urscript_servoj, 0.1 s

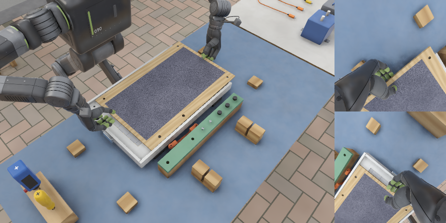R joints 118 79 -114 124 -78 64 -51, 395 -237 133, 8 85 -51, 14 -52 -84, 18, tips 15 30 124, 21 63 125, 4 64 125, -13 64 121, -28 66 109. L joints 117 84 -128 115 104 -54 111, 396 291 60, 8 -88 -47, -14 -48 87, 26, tips 15 -26 124, 21 -67 125, 4 -67 125, -12 -67 122, -27 -70 109. Torso joints 225. Base. Camera 925 -498 904, -42 43 -80, 71 70 0
servoj([2.0539, 1.3851, -1.9897, 2.1605, -1.3607, 1.1207, -0.8926]) # right
rq_move(207) # right
set_thumb([0.015, 0.030, 0.124]) # right
set_index([0.021, 0.063, 0.125]) # right
set_middle([0.004, 0.064, 0.125]) # right
set_ring([-0.013, 0.064, 0.121]) # right
set_little([-0.028, 0.066, 0.109]) # right
servoj([2.0402, 1.4596, -2.2283, 2.0128, 1.8179, -0.9487, 1.9361]) # left
rq_move(186) # left
set_thumb([0.015, -0.026, 0.124]) # left
set_index([0.021, -0.067, 0.125]) # left
set_middle([0.004, -0.067, 0.125]) # left
set_ring([-0.012, -0.067, 0.122]) # left
set_little([-0.027, -0.070, 0.109]) # left
set_torso([0.225])
set_base([0.000, 0.000, 0.0000])

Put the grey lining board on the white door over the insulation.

set_little([-0.028, 0.065, 0.109]) # right
servoj([2.0452, 1.4801, -2.2151, 1.9893, 1.8196, -0.9924, 1.9053]) # left
rq_move(185) # left
set_ring([-0.012, -0.068, 0.122]) # left
set_base([0.000, 0.000, -0.0005])
